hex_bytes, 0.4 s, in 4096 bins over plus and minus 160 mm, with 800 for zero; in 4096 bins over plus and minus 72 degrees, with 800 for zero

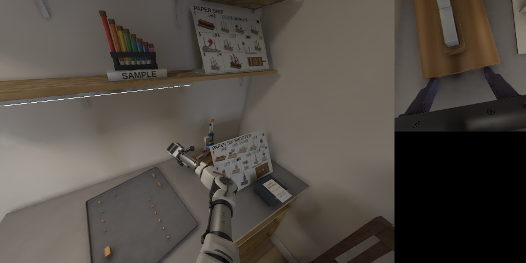R -44 671 657, 40 86 32, 62 0 -78, 84. Base. Head 0 31. Camera 691, 0 52 85, 100 0 0

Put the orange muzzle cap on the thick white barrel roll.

8EC7FE88F7FD8037F33BF800800800800800
